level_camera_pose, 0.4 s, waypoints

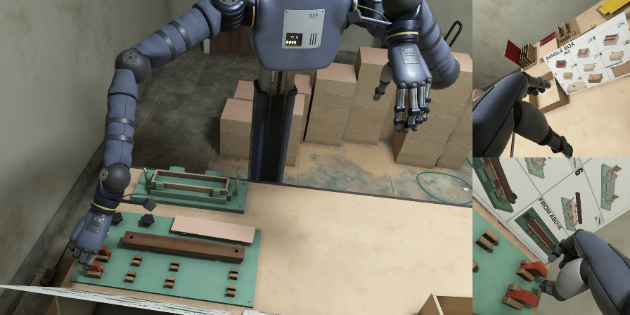R -339 835 575, -34 94 0, -13 -5 -99, 18, tips 15 23 124, 15 70 126, 6 43 74, -10 40 66, -21 39 60. L 338 440 684, 0 100 0, -14 0 99, 96, tips 15 12 123, 21 -106 124, 4 -106 125, -13 -107 122, -28 -104 102. Base. Camera 902, 2 65 76, 100 -3 0
R415709394466594500487495401018t500500500i500500500m500500500r500500500l500500500 L584610421500600500486500599096t500500500i500500500m500500500r500500500l500500500 B500500500

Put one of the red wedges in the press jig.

R415713393466594499487495401018m500500499l501500499
